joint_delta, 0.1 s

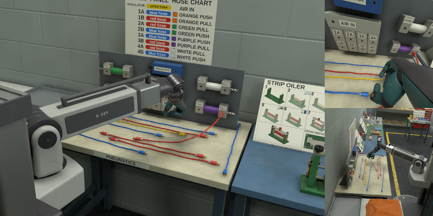R joints 21 95 77 25 -70 -3, 666 -120 109, -6 43 -90, 97 -20 -16, 6, tips 18 30 104, 18 65 105, 6 36 87, -9 31 78, -18 32 70. Torso joints 574. Base. Camera -561 -793 719, 80 46 -38, 51 -86 4

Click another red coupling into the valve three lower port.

R500476476564474360499t500500500i500500500m500500500r500499499l500500500 B500500500
